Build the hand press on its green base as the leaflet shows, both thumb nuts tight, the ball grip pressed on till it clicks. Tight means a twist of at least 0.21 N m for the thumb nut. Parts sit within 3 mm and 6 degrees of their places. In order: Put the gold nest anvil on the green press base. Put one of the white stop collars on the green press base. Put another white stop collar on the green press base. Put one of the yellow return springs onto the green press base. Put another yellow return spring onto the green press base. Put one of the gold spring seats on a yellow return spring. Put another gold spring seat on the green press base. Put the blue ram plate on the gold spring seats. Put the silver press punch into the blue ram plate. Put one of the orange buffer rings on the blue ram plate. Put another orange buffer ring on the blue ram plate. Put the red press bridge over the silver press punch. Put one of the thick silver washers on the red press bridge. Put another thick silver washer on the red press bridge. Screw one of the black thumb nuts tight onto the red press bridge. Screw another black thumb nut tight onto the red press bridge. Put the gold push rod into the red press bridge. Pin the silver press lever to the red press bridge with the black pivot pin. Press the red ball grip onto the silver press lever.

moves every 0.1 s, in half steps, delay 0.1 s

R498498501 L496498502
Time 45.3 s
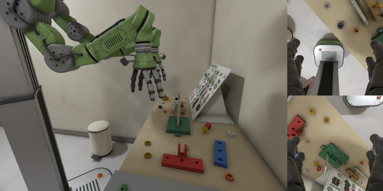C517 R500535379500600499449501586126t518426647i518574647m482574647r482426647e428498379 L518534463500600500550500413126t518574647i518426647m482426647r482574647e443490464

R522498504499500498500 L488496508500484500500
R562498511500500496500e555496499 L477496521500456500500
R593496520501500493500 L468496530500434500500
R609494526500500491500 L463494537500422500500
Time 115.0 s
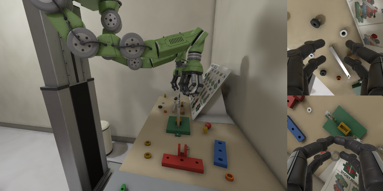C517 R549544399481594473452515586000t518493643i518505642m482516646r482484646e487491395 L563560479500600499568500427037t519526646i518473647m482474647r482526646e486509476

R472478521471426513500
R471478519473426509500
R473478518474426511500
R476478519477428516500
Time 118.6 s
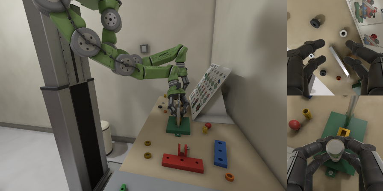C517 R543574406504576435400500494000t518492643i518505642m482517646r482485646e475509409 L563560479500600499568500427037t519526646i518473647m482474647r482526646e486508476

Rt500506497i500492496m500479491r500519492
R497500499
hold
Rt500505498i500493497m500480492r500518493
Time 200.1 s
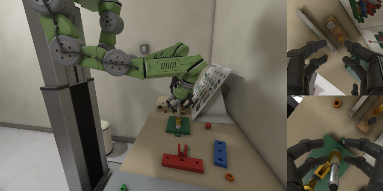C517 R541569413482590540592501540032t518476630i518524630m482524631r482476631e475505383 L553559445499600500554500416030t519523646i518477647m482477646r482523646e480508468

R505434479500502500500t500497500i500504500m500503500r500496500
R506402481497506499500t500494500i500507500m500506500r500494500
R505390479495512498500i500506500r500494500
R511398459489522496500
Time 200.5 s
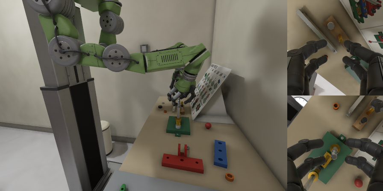C517 R542557410483590540593501538038t518473630i518527631m482527631r482473631e475499382 L553559445499600500554500416030t519523646i518477647m482477646r482523646e480508468

R518420433485530496500e500466482
R525456407481536498500e504482476
R527484390479540499500e508492471
R533496383479542499500e513496469
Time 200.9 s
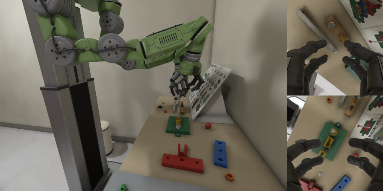C517 R546541398493594533598501519045t518470630i518531631m482530631r482469631e474492379 L553559446499600499554500416030t519523646i518477647m482477646r482523646e480508467

R536496384479542499500e521496470 Le502500499
R536498384478542500500
R536500384476542501500
R533506387477540503500
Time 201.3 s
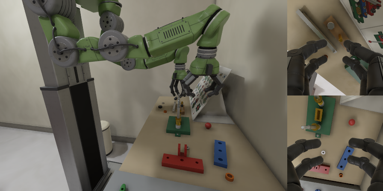C517 R554540373501598521599502489045t518470630i518531631m482530631r482469631e478491372 L553559445500600500554500416030t519523646i518477647m482477646r482523646e480508468

R533520396479540504500
R528556417482536505500
R520590443484528504500
R506610472487518502500
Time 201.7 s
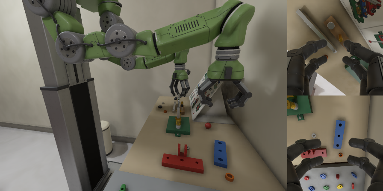C517 R561546351500600507592502462045t518470630i518531631m482530631r482469631e485489366 L553559445500600500554500416030t519523646i518477647m482477646r482523646e480508468

R498608492493510499500
R494596501495506498500
R495572503496504497500
R496538502
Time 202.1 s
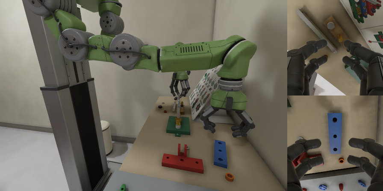C517 R562567347498600502588502453045t518470630i518531631m482530631r482469631e487496365 L553559445500600500554500416030t519523646i518477647m482477646r482523646e479508468

R496514502499500498500
hold
hold
hold
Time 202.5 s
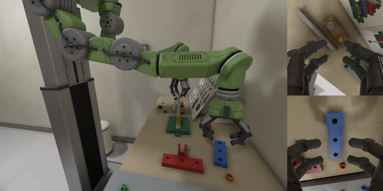C517 R561572347499600501588501452045t518470630i518531631m482530631r482469631e487498366 L553559445499600500554500416030t519523646i518477647m482477646r482523646e479508468

R498498501
R499498503
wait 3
Rt500499501i500501501m500501501r500500501
Rt500493507i500507507m500507507r500493507
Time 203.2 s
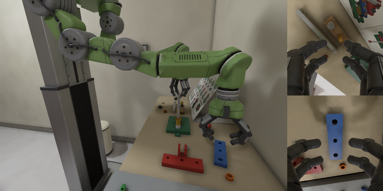C517 R562572348499600501588501452045t518470630i518531631m482530631r482469631e487498366 L553559445499600500554500416030t519523646i518477647m482477646r482523646e480508468

Rt500480515i500522515m500522515r500478515
Rt500465515i500532515m500532515r500468515
Rt500469509i500534508m500534508r500466508
Rt500478502
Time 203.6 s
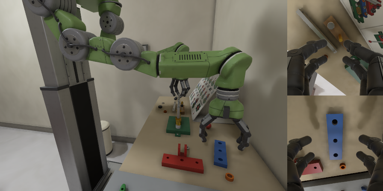C517 R562572348499600501588501452101t518441647i518558647m482558647r482442647e487498366 L553559445499600500554500416030t519523646i518477647m482477646r482523646e480508468

Rt500490499m500510499r500489499
Ri500503500
Rm500501500r500499500
Rt500506500i500495500m500496500r500505500
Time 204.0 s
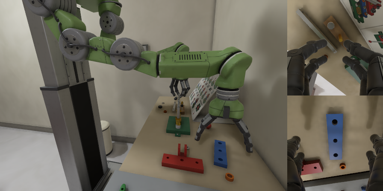C517 R562572348499600501588501452126t518426647i518574647m482573647r482426646e487498366 L553559445499600500554500416030t519523646i518477647m482477646r482523646e480508468

R497502499t500512500i500489500m500490500r500511500
R497506499t500512500i500489500m500488500r500512500
R497506499t500509500i500489500m500489500r500511500
R498504501t500506500i500489500m500489500r500511500
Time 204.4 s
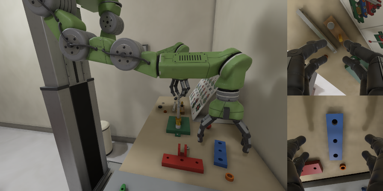C517 R562573347499600501588501452108t518439647i518563647m482562647r482437647e487498366 L553559445499600500554500416030t519523646i518477647m482477646r482523646e480508468

R498504501t500504500i500489500m500489500r500512500
R498504501t500504500i500489500m500489500r500511500
Rt500506500i500489500m500489500r500512500
Rt500508500i500489500m500489500r500512500
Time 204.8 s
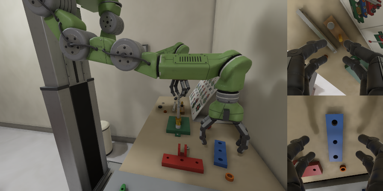C517 R562574348499600501588501452089t518445647i518550647m482549647r482451647e487498366 L553559445500600500554500416030t519523646i518477647m482477646r482523646e480508468

Rt500508500i500489500m500489500r500512500
Rt500509500i500490500m500495500r500505500
Rt500509500i500495500m500495500r500505500
Rt500509500i500497500m500496500
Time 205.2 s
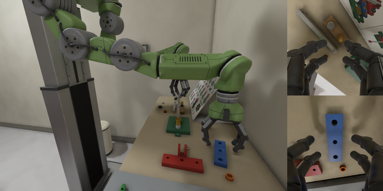C517 R562575347499600501588501452066t518455647i518537647m482539647r482462647e487499366 L553559445499600500554500416030t519523646i518477647m482477646r482523646e480508468

Rt500504500
Rt500505500
R497504499t500504499i500494499m500494499r500506499
R496524497i500499500m500499500r500501500
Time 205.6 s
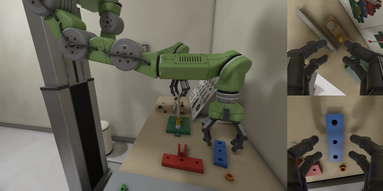C517 R562575347499600501588501452055t518464647i518535647m482535647r482466647e487499366 L553559445499600500554500416030t519523646i518477647m482477646r482523646e480508468

R496540496t500501500
R496538497i500502500m500502500
R497520499t500504500i500495500m500496500r500504500
R498510501t500509500i500489500m500489500r500510500
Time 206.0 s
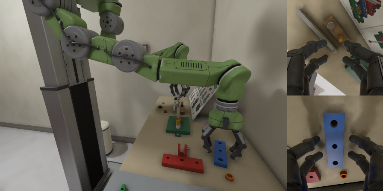C517 R562582347499600501588501452053t518465647i518534647m482534647r482466647e489499365 L553559445500600500554500416030t519523646i518477647m482477646r482523646e480508468

R498506501t500512500i500488500m500488500r500512500
Rt500506500i500496500m500495500r500504500
Rt500507498i500489497m500490497r500511497
Rt500514495i500478492m500478492r500522492
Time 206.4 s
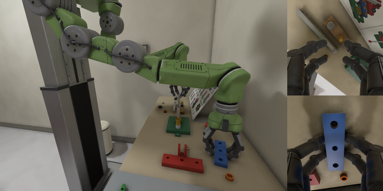C517 R562583347499600501588501452034t518475647i518525647m482525647r482475647e489500365 L553559445500600500554500416030t519523646i518477647m482477646r482523646e479508468

Rt500522491i500467485m500468485r500532485
Ri500469486m500469486r500531486
hold
Rt500520492r500530487
hold
R496496500
hold
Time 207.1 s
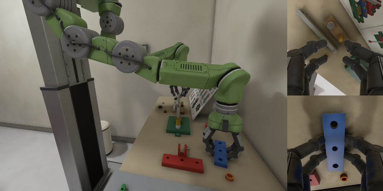C517 R562583347499600501588501452030t518477646i518523646m482523646r482477646e489500365 L553559445500600500554500416030t519523646i518477647m482477646r482523646e479508468

hold
R500472500
R500444500
R501412502
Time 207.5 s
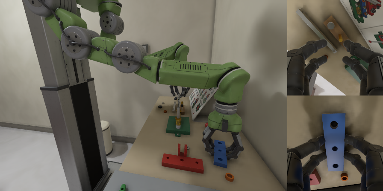C517 R561582347499600501588501452030t518477646i518522646m482523646r482477646e488500365 L553559445499600500554500416030t519523646i518477647m482477646r482523646e479508468

R496396509500498500500e493476504
R488390529500494500500e487482513
R475400553501492502500 Le502508499
R463426579501490502500
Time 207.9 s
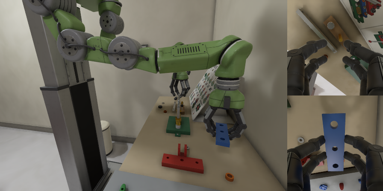C517 R561562349500600500588500453030t518477646i518522646m482523646r482477646e485497367 L553559445499600500554500416030t519523646i518477647m482477646r482523646e479508468

R455448598501488502500
R452458609501488502500
R448458611502488504500
R448458611502488504500
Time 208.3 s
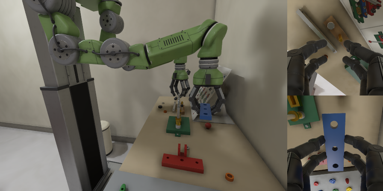C517 R552549370501600500592499461030t518477646i518522646m482523646r482477646e473496378 L553559445499600500554500416030t519523646i518477647m482477646r482523646e480509467

R450458610501488502500
R453458607501490502500
R456464596502490504500
R469492567
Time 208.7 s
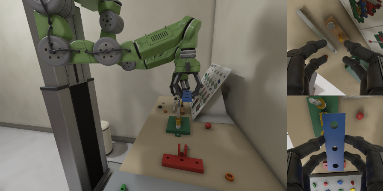C517 R543541389501600500595499468030t518477646i518522646m482523646r482477646e467494384 L553559445499600500554500416030t519523646i518477647m482477646r482523646e480509467

R483518533501496502500
R492522511
hold
hold
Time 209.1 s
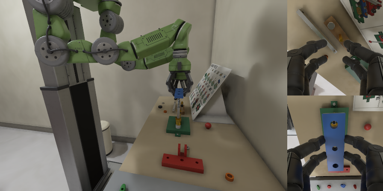C517 R539542398499600500596501471030t518477646i518522646m482523646r482477646e464494386 L553559445499600500554500416030t519523646i518477647m482477646r482523646e480509467

hold
R496502500
R496508500500502500500
R497514499
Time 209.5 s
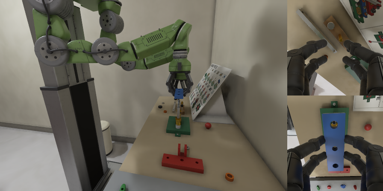C517 R539543398499600501596501471030t518477646i518522646m482523646r482477646e464494386 L553559445500600500554500416030t519523646i518477647m482477646r482523646e480509467

R497516499
R497526499
R497534499
R496538497
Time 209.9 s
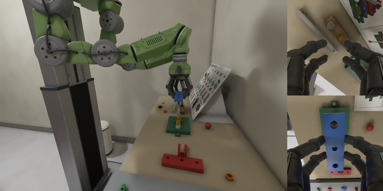C517 R539547398499600501595501470030t518477646i518522646m482523646r482477646e464496386 L553559445499600500554500416030t519523646i518477647m482477646r482523646e480509467

R497534499
R496528500
R496516502
hold
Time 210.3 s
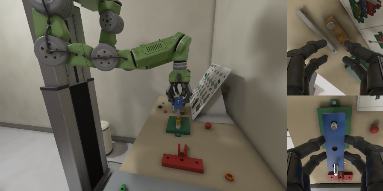C517 R539554398499600501595501470030t518477646i518522646m482523646r482477646e463500386 L553559445499600500554500416030t519523646i518477647m482477646r482523646e480509467

hold
R496500500
hold
R497502499
R497516499
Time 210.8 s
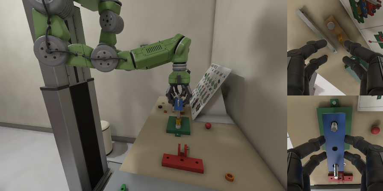C517 R539555398499600501596501471030t518477646i518523646m482523646r482477646e463501386 L553559445499600500554500416030t519523646i518477647m482477646r482523646e480509467

R497534499
R496544500e500524500
R496542500e500526500 Le504502498
R496532500
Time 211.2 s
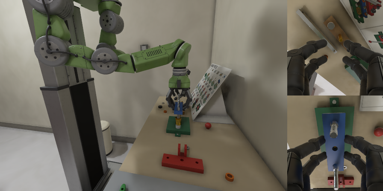C517 R539561398499600501596501470030t518477646i518523646m482523646r482477646e463503386 L553559445500600499554500416030t519523646i518477647m482477646r482523646e480509467

R496518500
hold
hold
hold
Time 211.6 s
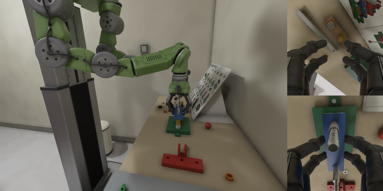C517 R539566398499600501596501470030t518477646i518523646m482523646r482477646e462506386 L553559445499600500554500416030t519523646i518477647m482477646r482523646e480509467

R496502500t500515495i500476491m500477492r500523492
Rt500505499i500492498m500492498r500508498
R498500501t500499500i500501500m500501500r500499500
Rt500499500i500501500m500501500r500499500
Rt500498500i500501500m500501500r500498500
Rt500498500i500501500m500501500r500498500
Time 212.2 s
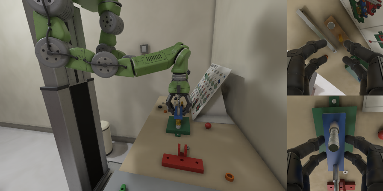C517 R539566398499600501596501470034t518475646i518525646m482525646r482475646e463506386 L553559445500600500554500416030t519523646i518477647m482477646r482523646e480509467

R497500499t500494500i500506500m500505500r500494500
Rt500494500i500507500m500506500r500494500
Ri500505500
hold
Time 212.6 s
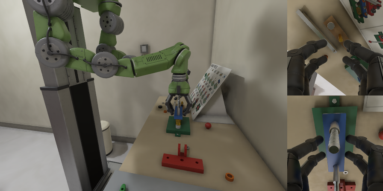C517 R539567398499600501596501470044t518470646i518529646m482529646r482471646e462506386 L553559445499600500554500416030t519523646i518477647m482477646r482523646e480509467

hold
hold
R499492498 L498500501503498496500t500501500
R496468496 L504502507514494479500
R490448485504504498500t500502500i500498500m500498500r500502500 L508502516529490459500
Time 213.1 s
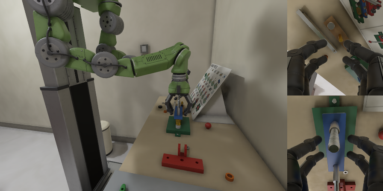C517 R539566398499600501596501470047t518468646i518531646m482532646r482469646e463506386 L553559446500600500554500416030t519523646i518477647m482477646r482523646e480510467

R475464445515514495500t500504500i500495500m500496500r500504500 L512502519539488444500
R461494405525522492500m500496500 L512506519545486439500
R458516380530526489500t500504500i500495500m500496500r500504500 L513508518549486437500
R467520376529528487500t500500501i500499500m500499500r500501500 L515510517550486439500
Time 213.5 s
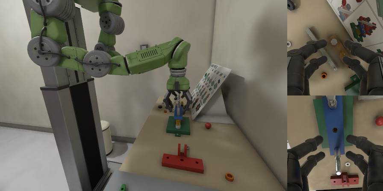C517 R535560388503599510593501462041t518471646i518528646m482529646r482471646e456505381 L557560450532591525561501421031t519524646i518477647m482477646r482523646e468516468

R487522377529528486500t500506499i500491498m500491498r500509498 L513518513540488451500
R510520378526526485500t500501500i500499500m500499500r500501500 L509526509529492465500
R536518384520522486500t500505499i500493499m500493499r500506499 L505520506516496483500
R553518388515520486500t500499501i500503501m500502501r500498501 L502508504
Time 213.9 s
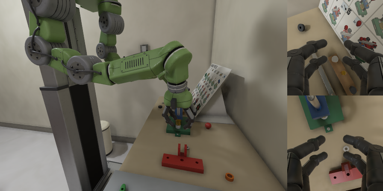C517 R533564364517594529584502446031t518475646i518522645m482523645r482477645e449509372 L560563454556565552568500427031t519524646i518477647m482477646r482523646e464522469

R563516394515518486500
R565516398515518486500
R564514401512518485500
R562514406511518486500
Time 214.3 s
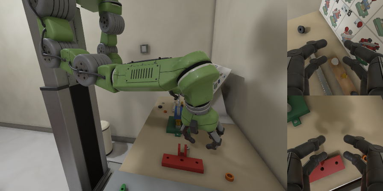C517 R545568341530588538576502435033t518475647i518524646m482524646r482476646e460508359 L561564454557562554568500427031t519524646i518477647m482477646r482523646e464522469

R551520427508516489500
R533524454504510491500
R515518481
R504506496498502496500
